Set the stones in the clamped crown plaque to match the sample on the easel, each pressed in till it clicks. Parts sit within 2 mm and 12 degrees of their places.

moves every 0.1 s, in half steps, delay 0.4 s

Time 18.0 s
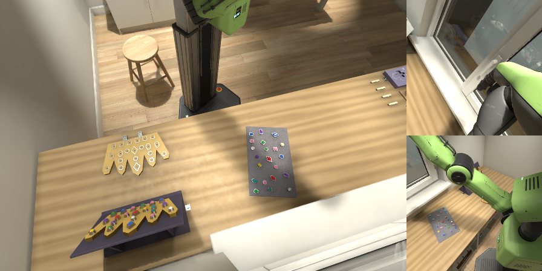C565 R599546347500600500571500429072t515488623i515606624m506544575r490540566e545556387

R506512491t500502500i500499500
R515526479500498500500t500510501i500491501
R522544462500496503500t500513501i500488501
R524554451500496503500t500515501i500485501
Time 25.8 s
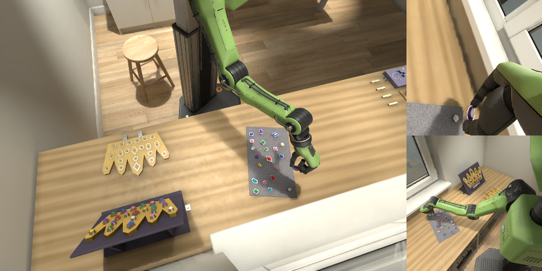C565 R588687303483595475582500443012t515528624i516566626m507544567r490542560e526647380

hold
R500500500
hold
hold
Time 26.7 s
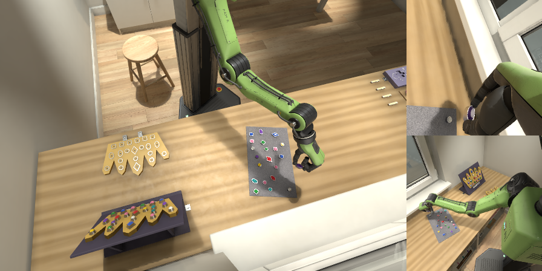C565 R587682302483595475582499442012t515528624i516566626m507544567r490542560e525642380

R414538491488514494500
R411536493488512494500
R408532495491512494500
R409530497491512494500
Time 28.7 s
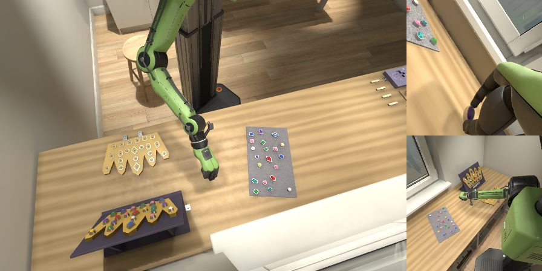C565 R495706299490592462557474422012t515528624i516566626m507544567r490542560e446637390

R404498500507506503500
R405498502507506503500
R406498504508506501500
R406498504510508503500
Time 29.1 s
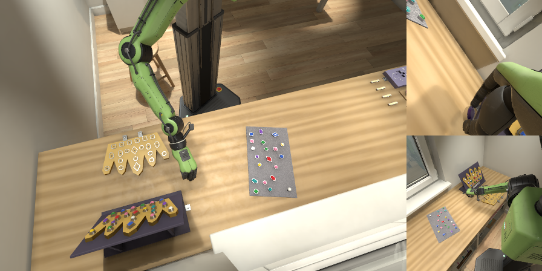C565 R477706299489593466553477419012t515528624i516566626m507544567r490542560e436626388

R406498506510508503500
R407496511510508503500
R407496515510508503500
R411498520510508503500
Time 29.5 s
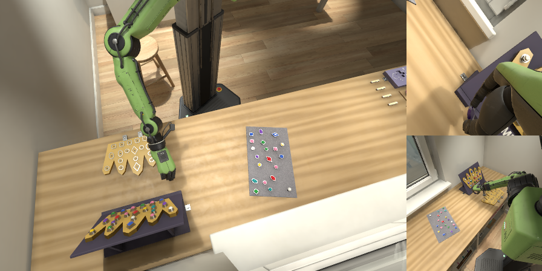C565 R454706300486595473549483415012t515528624i516566626m507544567r490542560e431616385

R414498525510510503500
R417500528510510503500
R420500529510510503500
R422500532508510504500
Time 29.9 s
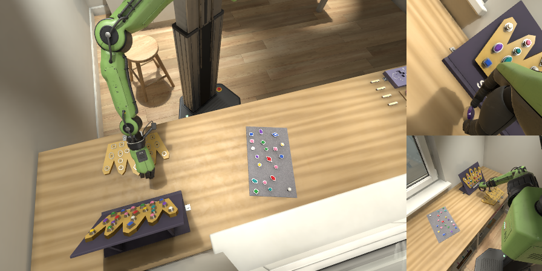C565 R437706302484597480545489411012t515528624i516566626m507544567r490542560e428610384

R426500534508510504500
R429502539507510503500
R432502542507510503500
R434504542507510503500
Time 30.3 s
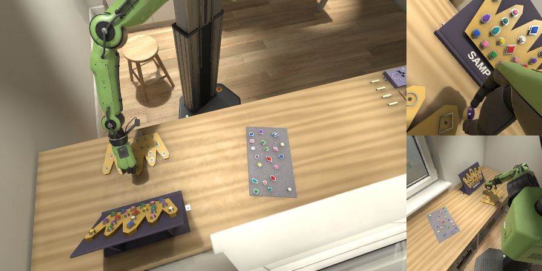C565 R419706309481597488539496408012t515528624i516566626m507544567r490542560e426607385

R442506542506510501500
R457508536504508502500
R470506527504506502500
R485502513
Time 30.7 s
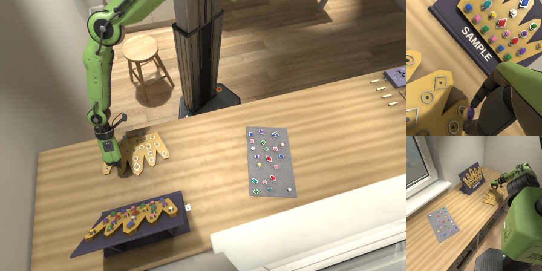C565 R402706318478598496531503405012t515528624i516566626m507544567r490542560e424607388

R496500505500502500500t499504499i500495498
hold
hold
R500510500498508504500
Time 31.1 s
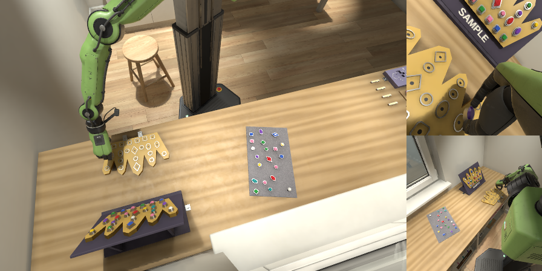C565 R395708324478597499527505404012t515528624i516566626m507544567r490542560e423608390

R499520498495514506500t502504499
R499522498495510506500
R499518498494504505500
R500516500
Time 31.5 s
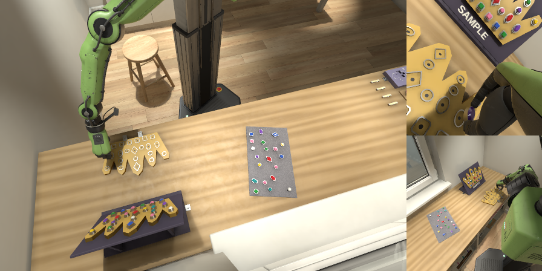C565 R395708324477597499526505404012t514528624i515565625m507544567r490542560e423608391

R501512502497500502500
R501510502
R503508500498500501500
R500506500498502501500
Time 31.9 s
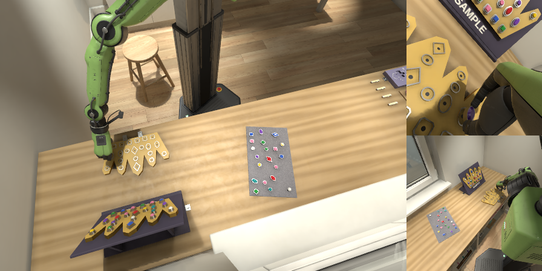C565 R394712324474596497520502402012t515527624i515565625m507544567r490542560e425613393

R500506500
R503504500498500501500t500506499i501496500
Rt500507499i501495500m500500499r500500499
Rt500508499i501494499m500501498r500500498
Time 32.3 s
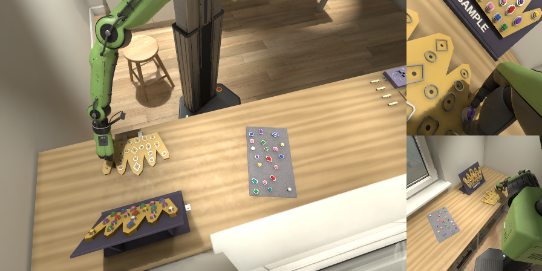C565 R394714324472596496519501402012t515527624i515565624m507544567r490542560e426615393

Rt501509498i501492498r500501498
R500500500t501507498i501494498m500500499
R500488500503500498500t500502500i500498500m500499500r500500501
R502474496505498496500t500499500i500501500m500499501
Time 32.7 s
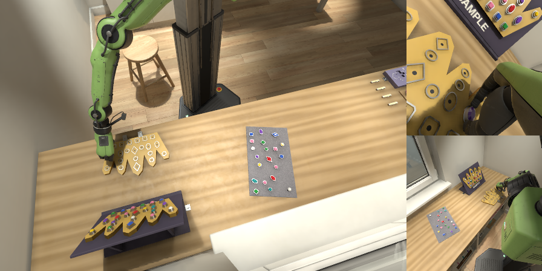C565 R395715324472596495519501402012t514527624i515565625m507544567r490542560e426616393

R516464478503494498500t500497500i500502500
R536464461502492499500t500494500i500506500m500500502r500499502
R559474452497490500500i500505500m500500502r500499504
R575484450496490501500t501501500i500501500m500500502r500499505
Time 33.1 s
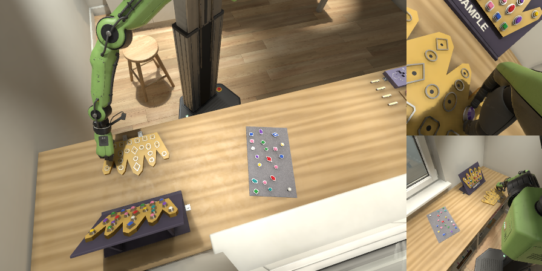C565 R395713324473596497519502402010t514529624i515564625m507544566r490542559e425613392

R588490451493490500500m499500506r500499504
R594494456492492499500r500499503
R598496461490492497500m500500502
R601498469490492497500m500500502r500500501
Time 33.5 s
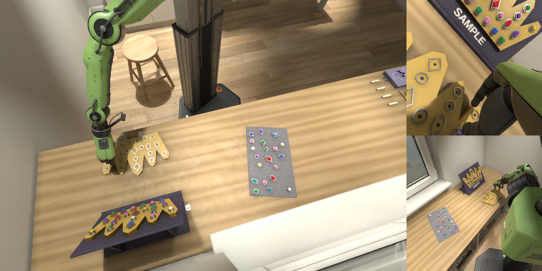C565 R404707315474596495525502403018t514523624i515569625m507543568r490541562e425606387

R606500475490492497500
R610500482490492497500
R611498486490494497500
R611496493492494496500
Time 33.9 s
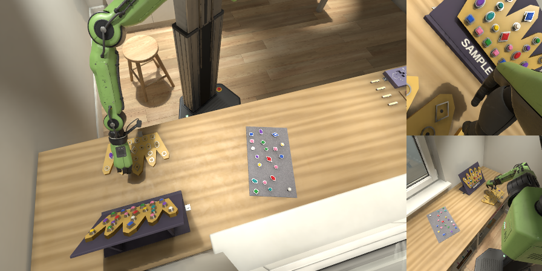C565 R426706305475596486532495405015t515526624i515568625m506543572r490540566e427607384

R611498503493494497500
R610502509495494496500
R608504513495494494500
R606504517498494494500
